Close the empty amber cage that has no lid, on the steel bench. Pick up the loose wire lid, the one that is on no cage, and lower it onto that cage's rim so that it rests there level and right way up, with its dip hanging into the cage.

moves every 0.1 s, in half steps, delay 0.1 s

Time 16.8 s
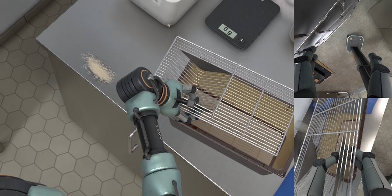C566 R543785372565575510476533409000t500495644i512509645m488510645e517730288 L306712335500600500600500508126t500575645i512426647m488426647e267637267

R534498467487500504500
R526496474490500502500
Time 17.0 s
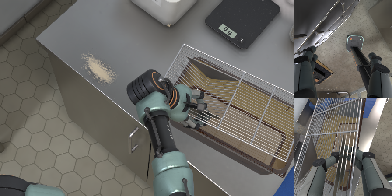C566 R547785368564577506475528407000t500495644i512509645m488510645e521722288 L305712335500600500600500508126t500575645i512426647m488426647e267637267

R517496480494500501500
R508496487
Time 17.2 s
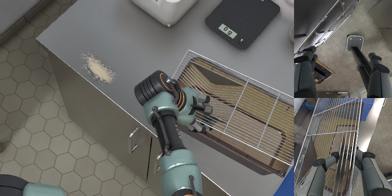C566 R550786365563578503475524406000t500495644i512509645m488510645e523718288 L305712335500600500600500508126t500575645i512426647m488426647e267637267

R501496494500500500500i500480491
hold
